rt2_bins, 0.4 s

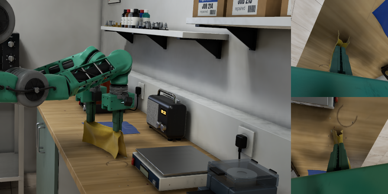R 430 11 90, 1 1 -100, -93 -37 -1, 2. L 369 159 89, 0 0 -100, 93 37 0, 2. Base. Camera 22 -1280 460, 36 92 -17, 93 -36 6

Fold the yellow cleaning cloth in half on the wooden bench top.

0 119 124 136 128 128 128 242 119 125 137 128 128 128 245 128 128 128
